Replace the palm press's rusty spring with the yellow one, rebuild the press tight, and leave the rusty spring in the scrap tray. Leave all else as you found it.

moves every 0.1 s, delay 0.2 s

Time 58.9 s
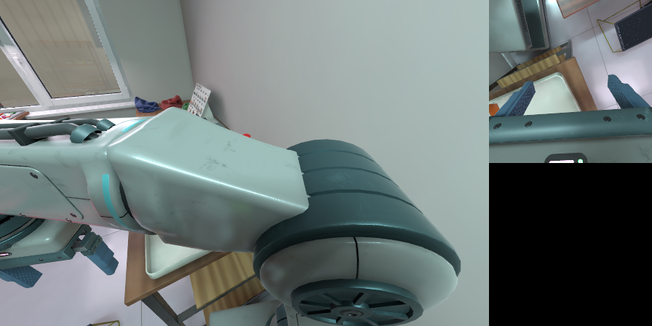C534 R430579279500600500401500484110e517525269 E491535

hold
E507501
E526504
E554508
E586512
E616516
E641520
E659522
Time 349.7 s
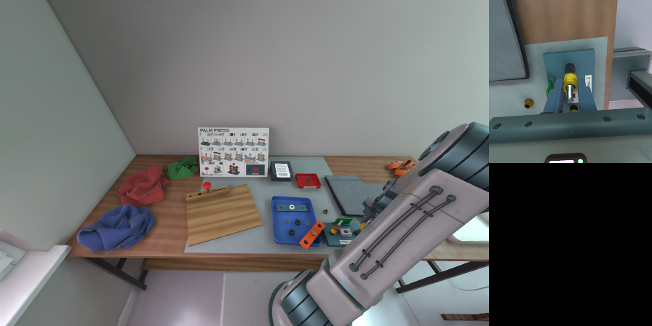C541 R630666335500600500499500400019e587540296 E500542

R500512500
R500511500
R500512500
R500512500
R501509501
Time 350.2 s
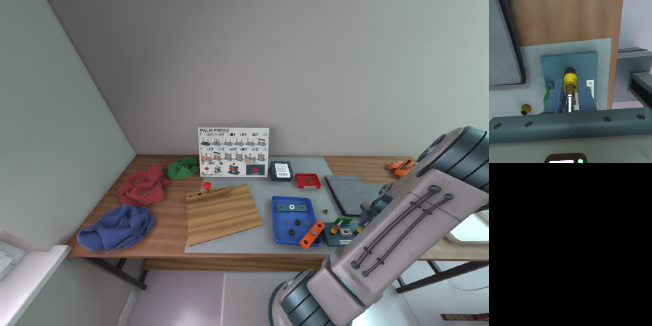C541 R630672335500600500499500400019e590543298 E500542

R500506501
hold
hold
R500502500500500500515
hold
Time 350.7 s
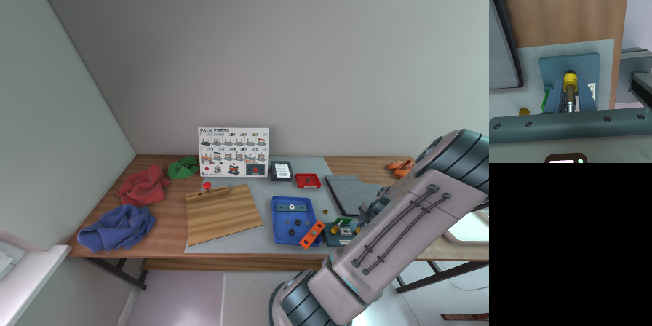C541 R630675335500600500499500400019e592545300 E500542

hold
hold
hold
hold
R500488500
R500475500
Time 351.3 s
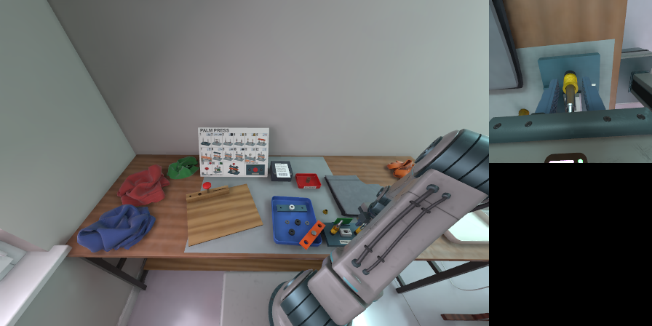C541 R630675335500600500499500400034e592545300 E500542

R500462499
R499457500
R497457504
R492463510
R484479521
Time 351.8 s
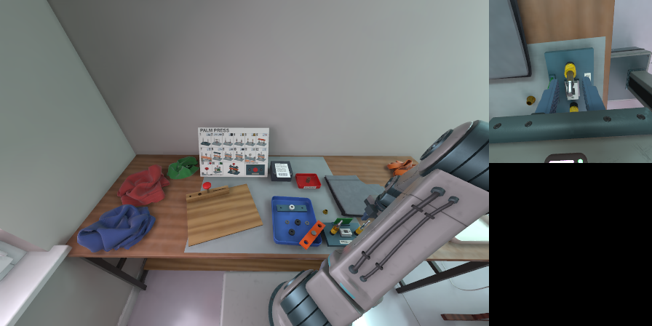C541 R630660335500600500499500400034e586538294 E500542

R476495530
R472504535
R470505536
R470504537
R470505538e490506523
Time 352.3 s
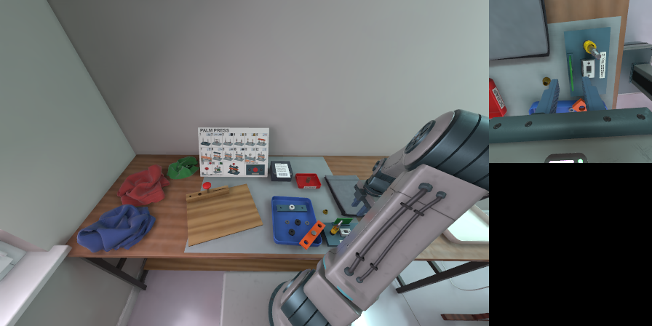C541 R619653348500600500499500400034e578535296 E500542

R474511534
R479520527
R488533516
R496542507
R500547501
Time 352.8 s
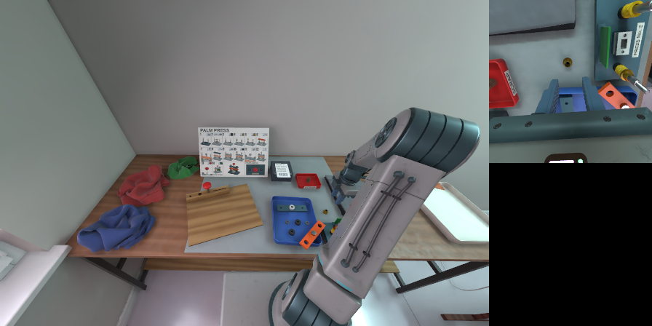C541 R606659364500600500499500400034e575539307 E500542

R501546500
R501537500
R501526500
R501512500
hold
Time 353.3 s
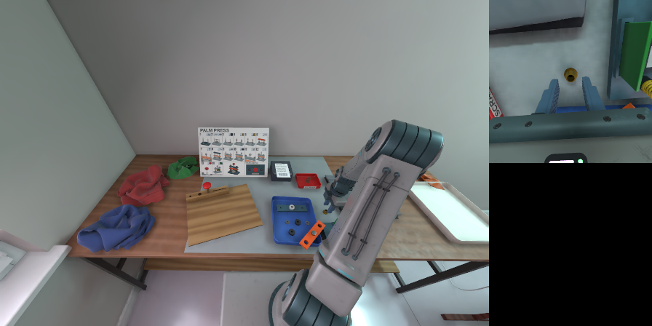C541 R606681365499600500499500400034e582550318 E500542

hold
hold
R500502500500500500494
R499503500
R499505499
R499505499
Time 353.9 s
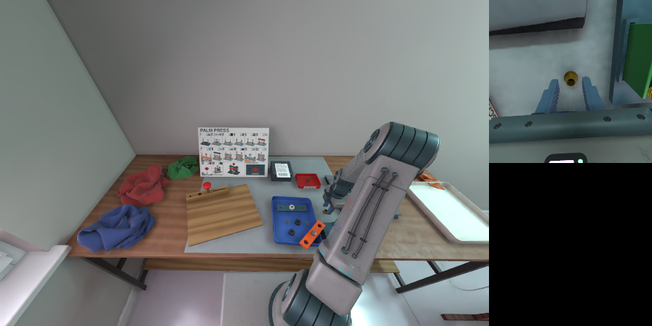C541 R606683365500600500499500400029e583552320 E500542

R500506499
R500506500
R499505500
R499503500
hold
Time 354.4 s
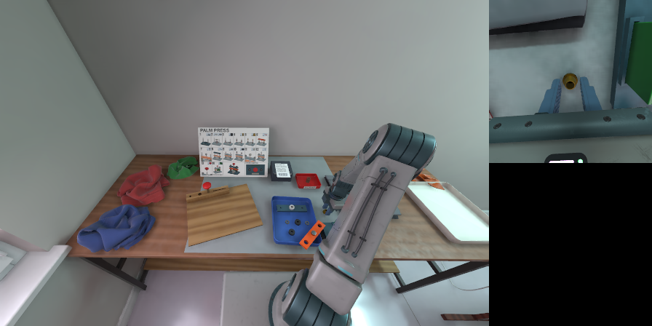C541 R606686365500600500499500400028e584554321 E500542

hold
hold
R500500500501500500472
hold
R500500500500500500500
hold
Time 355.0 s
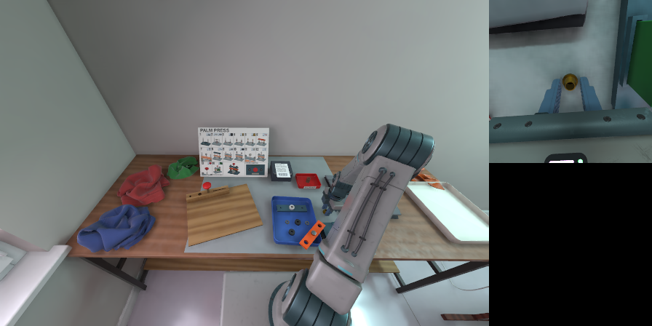C541 R606686365500600500499500400023e584554321 E500542

hold
hold
R500490500
R500479500
R500467500
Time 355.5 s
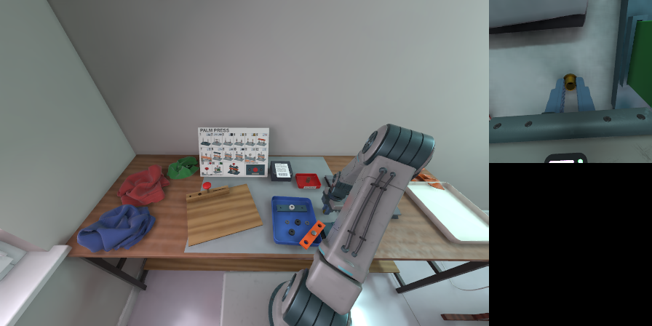C541 R606686365500600500499500400016e584554321 E500542

R500461499
R500457500
R500457500
R501458499
R503459497
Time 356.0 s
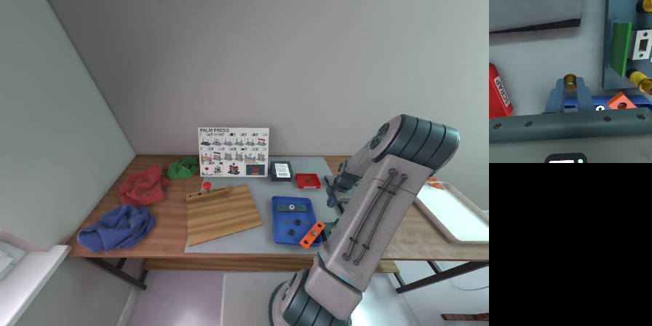C541 R606668365500600500499500400016e579545313 E500542

R507465492
R511473487
R516484479
R521491472
R524496468
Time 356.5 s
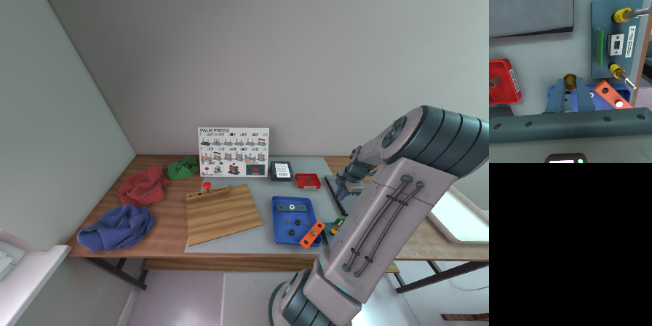C541 R609651361500600500499500400016e574537303 E500542

R525498466
R526499467
R526499467
R525500468e505499489
R523502471
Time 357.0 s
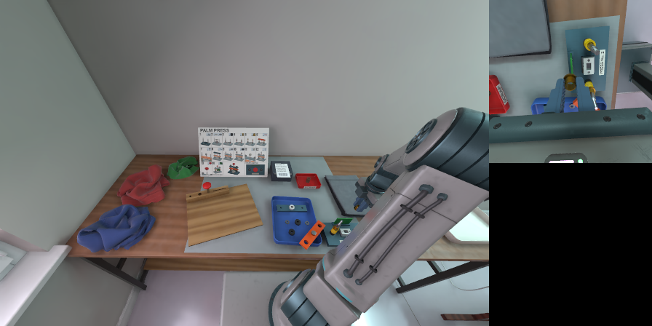C541 R622649345500600500499500400016e577534294 E500542

R515507481
R506512492
R500510499
hold
hold
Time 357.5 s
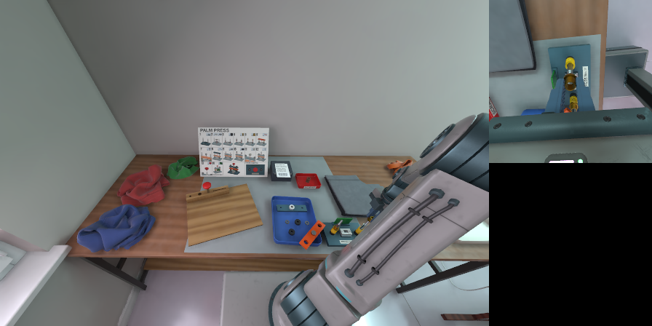C541 R629652335499600500499500400016e580534291 E500542

hold
R500502500
R500504501
R500506501
R501507501
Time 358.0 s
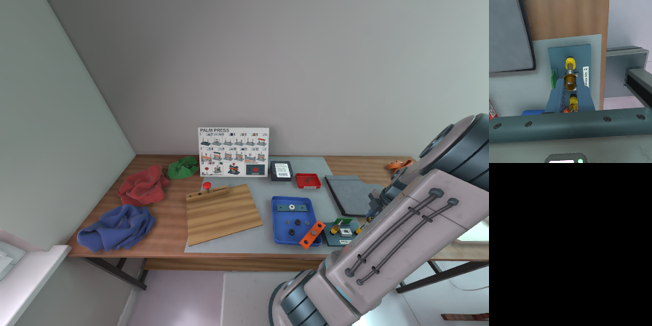C541 R629653335500600500499500400016e581535291 E500542

R501508500
R500509499
R500509499
R500508500
R500506500
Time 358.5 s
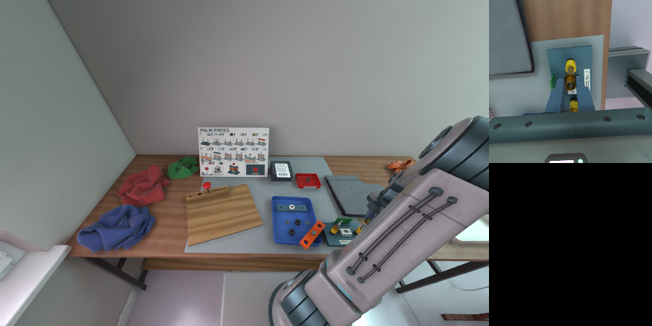C541 R629657335500600500499500400016e583536293 E500542

R500505500
hold
hold
hold
R499500500
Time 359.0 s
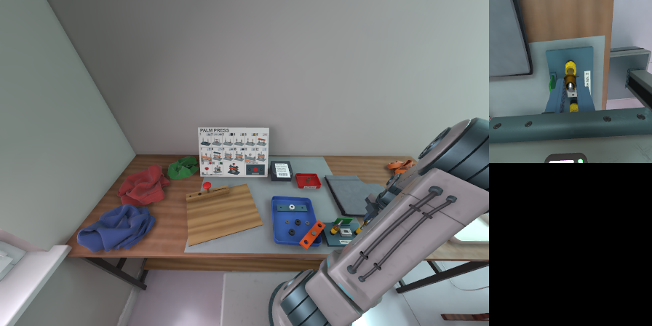C541 R629660335500600500499500400016e584537294 E500542

hold
R499502500
R499503499
R499503499
R500503500
hold
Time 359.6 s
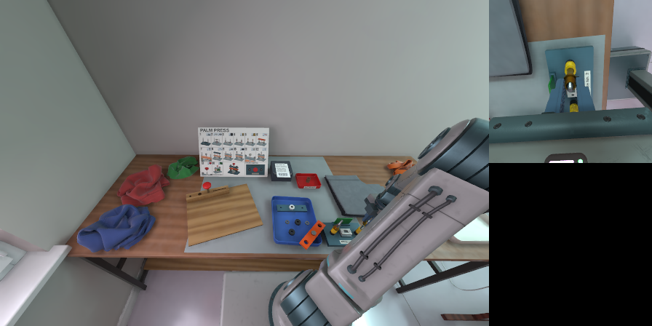C541 R629660335500600500499500400016e584538294 E500542

R500503500
R500503500
R500503500
R500502500
hold
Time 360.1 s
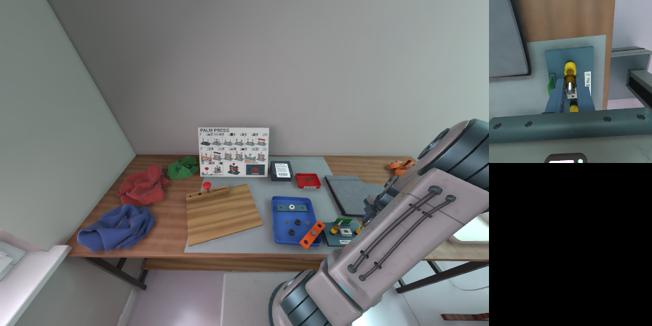C541 R629662335500600500499500400016e585538295 E500542

hold
hold
R500502500
R500504500
R500507500
R499508500
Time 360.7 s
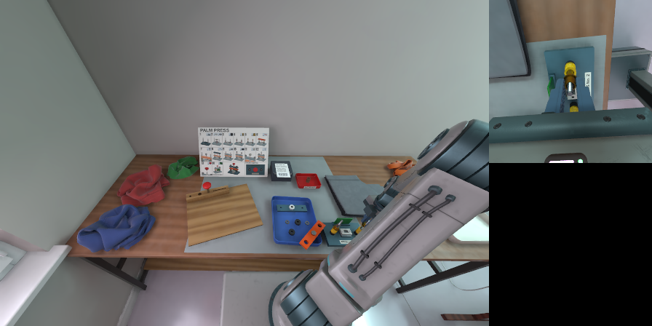C541 R629663335500600500499500400016e585538295 E500542

R499508500
R500507500
R500507500
R500508500
R500508500
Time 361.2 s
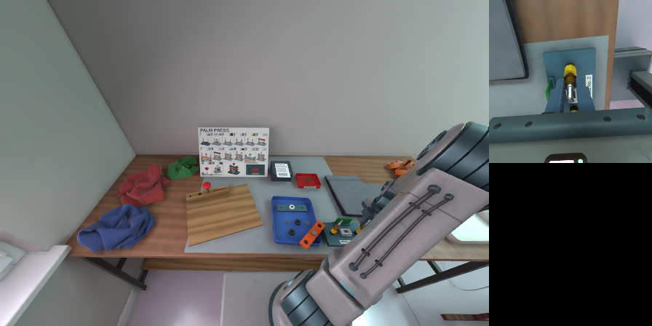C541 R629667335500600500499500400016e587540296 E500542

R500507501
R500505500
R500504500
hold
hold
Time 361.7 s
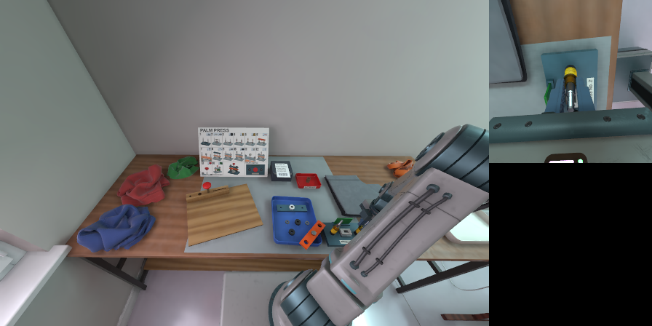C541 R629670335500600500499500400016e589542298 E500542

R500503500500500500528
hold
hold
hold
hold
hold
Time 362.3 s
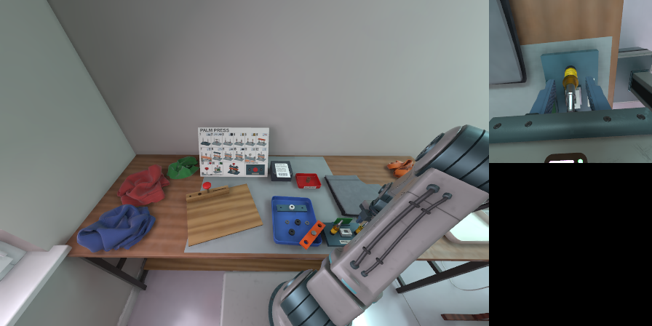C541 R629671335500600500499500400044e589542298 E500542

R500488499
R500475499
R500462500
R498458500
R490463499500496500500
R478473498500491500500
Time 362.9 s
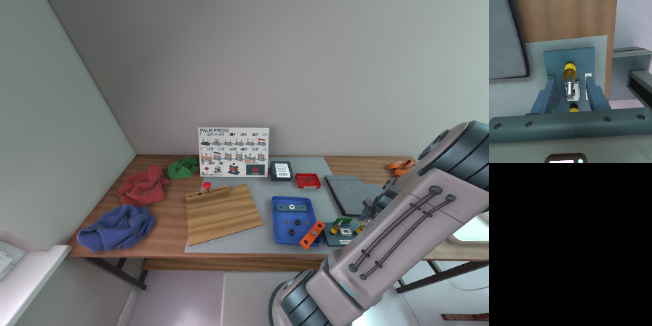C541 R629662335500600500499500400044e585538295 E500542

R466486498500486500500
R457495498499483500500
R453500497499482501500
R453500497500481501500
R452500497500481500500
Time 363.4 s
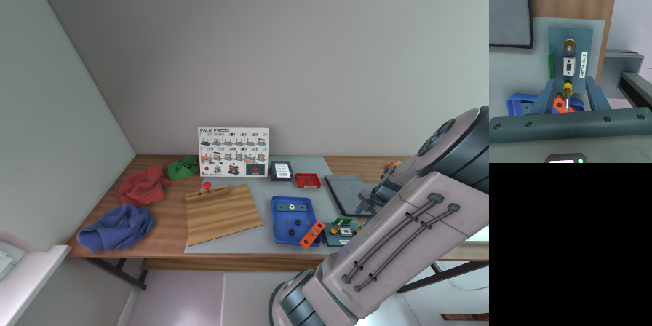C541 R617650334500600500517500401044e573530288 E500542

R451500497500481500500
R452500498500481500500
R454500498500481501500
R457503498500482501500
R461509498500484501500
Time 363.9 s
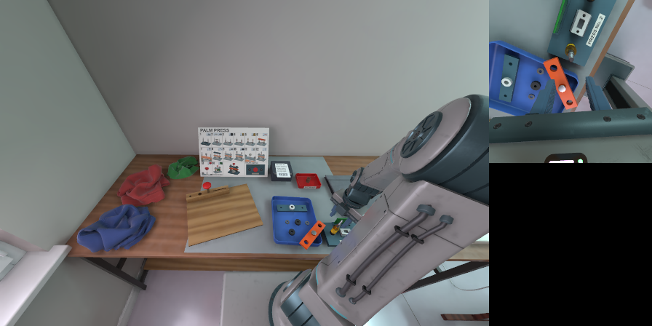C541 R592650332500600500548500412044e561525283 E500542

R475523498500489500500
R489536499
R498545500
R501546500
R501537499
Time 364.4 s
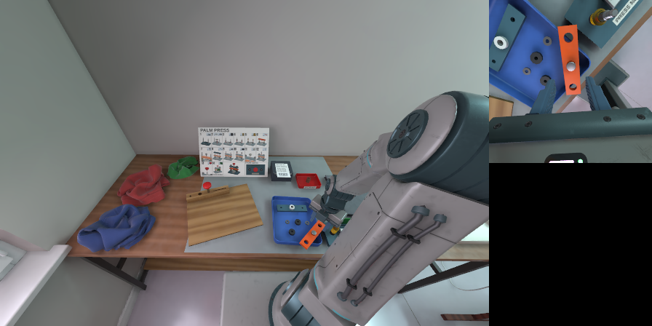C541 R577659332500600500567500426044e560526287 E500542

R500525499
R500512500
hold
hold
hold
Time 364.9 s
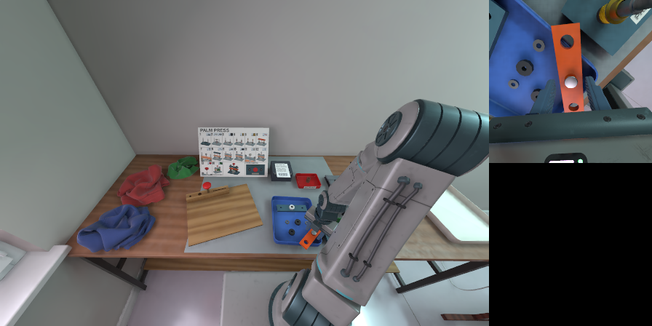C541 R577675331500600500567500425044e569534301 E500542

R500502500
R501504500
R501505500
R501506500
R501507500
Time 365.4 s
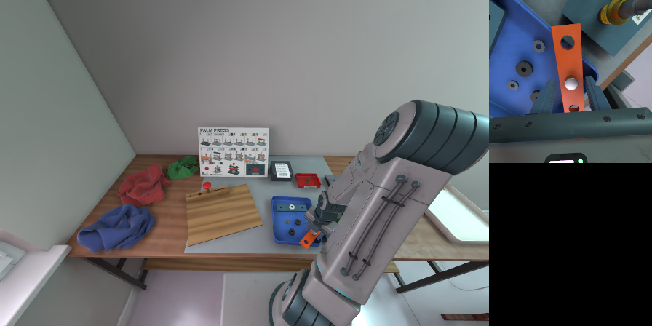C541 R577676331500600500567500426044e569534302 E500542

R502507501
R501505500
R500503500
hold
hold
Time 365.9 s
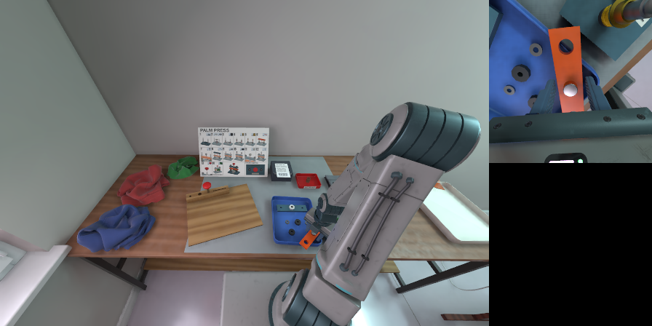C541 R577679331500600500567500425044e570536305 E500542

hold
R500500500500500500460
R500500500500500500460
R500500500500500500460
R500500500500500500490
R500500500500500500490
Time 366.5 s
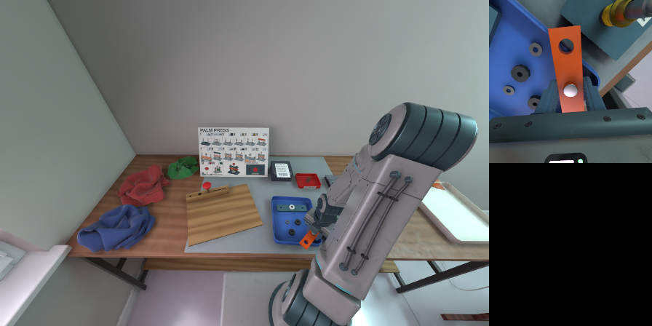C541 R577679332500600500567500425036e570536306 E500542

R500500500500500500490
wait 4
R500490501
R499479501
R499467500
R499460499
R500456500e476480461
R501455500
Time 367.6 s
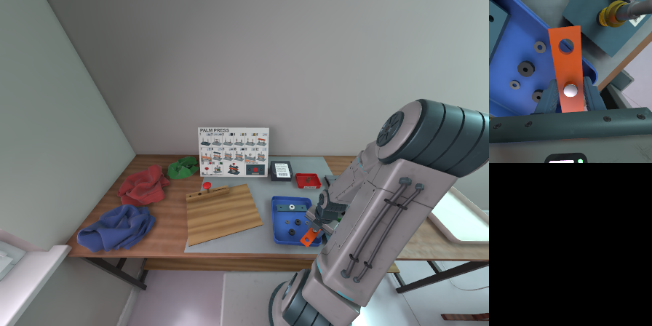C541 R577672332500600500567500425036e568532298 E500542

R501457500
R504461498500501501500
R513472499500507501500
R523484502500513500500
R530494503499517500500
